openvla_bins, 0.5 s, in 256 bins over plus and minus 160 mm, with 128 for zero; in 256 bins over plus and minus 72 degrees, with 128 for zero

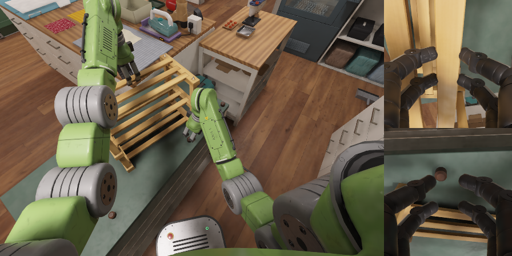R 7 24 786, -14 46 88, -60 66 -44, 25, tips 18 -21 146, 18 20 146, -18 21 147, -18 -21 147. L -248 -199 682, 0 54 84, -64 -64 42, 21, tips 18 18 145, 18 -19 146, -18 -19 146, -18 18 146. Base. Camera 804, 0 -55 -84

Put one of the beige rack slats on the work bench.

128 128 128 128 128 128 51 128 128 128 128 128 128 128 128 128 128 128 128 128 123 120 128 128 128 13 128 128 128 128 128 128 128 128 128 128 128 128 128 128 128
